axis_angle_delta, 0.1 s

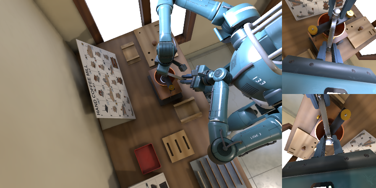R 393 -183 225, 0 0 -100, 65 76 0, 23. L 323 -119 196, 54 -47 -70, -66 -75 0, 16. Base. Camera 576 215 1241, -3 -31 -95, -93 37 -9

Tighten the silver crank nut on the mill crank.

right position: 0.0 0.0 0.1; rotation: 0.00 0.00 -1.00 17.7; gripper: 1.8
left position: 0.0 0.0 0.0; rotation: 0.09 0.51 -0.85 0.1
base: 0.0 0.0 0.0
